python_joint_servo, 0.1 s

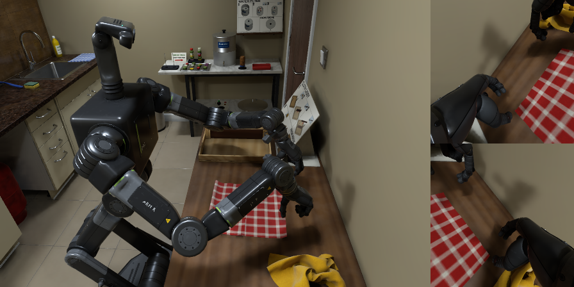R joints 52 19 -39 82 37 -85 16, 577 -118 101, -13 -3 -99, 93 33 -14, 46, tips 15 16 125, 24 77 125, 7 77 125, -10 40 66, -21 39 59. L joints 56 20 -44 80 41 -82 17, 580 108 103, -14 4 -99, -92 36 14, 46, tips 15 -16 124, 24 -77 125, 6 -77 125, -10 -40 66, -21 -39 60. Torso joints 327. Base. Camera 421 -840 833, -11 84 -54, 99 10 -4
right.servo_j([0.914, 0.325, -0.675, 1.427, 0.648, -1.480, 0.273])
right.gripper.move(0.046)
right.move_thumb(0.015, 0.016, 0.125)
right.move_index(0.024, 0.077, 0.125)
right.move_middle(0.007, 0.077, 0.125)
right.move_ring(-0.010, 0.040, 0.066)
right.move_little(-0.021, 0.039, 0.059)
left.servo_j([0.975, 0.348, -0.773, 1.397, 0.724, -1.436, 0.295])
left.gripper.move(0.046)
left.move_thumb(0.015, -0.016, 0.124)
left.move_index(0.024, -0.077, 0.125)
left.move_middle(0.006, -0.077, 0.125)
left.move_ring(-0.010, -0.040, 0.066)
left.move_little(-0.021, -0.039, 0.060)
torso.move(0.327)
base.move(0.000, 0.000, 0.000)

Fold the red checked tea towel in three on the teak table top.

right.servo_j([0.904, 0.350, -0.663, 1.420, 0.752, -1.428, 0.098])
right.move_thumb(0.015, 0.017, 0.125)
left.servo_j([0.965, 0.369, -0.763, 1.392, 0.818, -1.381, 0.116])
